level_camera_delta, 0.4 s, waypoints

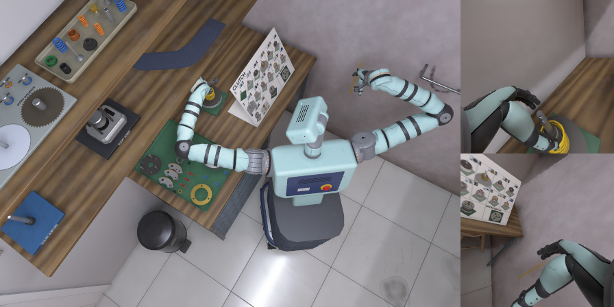R 469 1256 783, 0 100 0, -9 0 100, 81, tips 13 -10 103, 18 89 104, 3 89 105. L -240 1380 895, 29 93 23, 62 0 -78, 64, tips 13 -1 105, 20 -77 106, 5 -78 105. Base. Camera 2351, -8 93 35, 100 8 0

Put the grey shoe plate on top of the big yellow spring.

R500500500500500500500t500500500 L471512470496505501477t500488500i500512500m500513500 B500500500
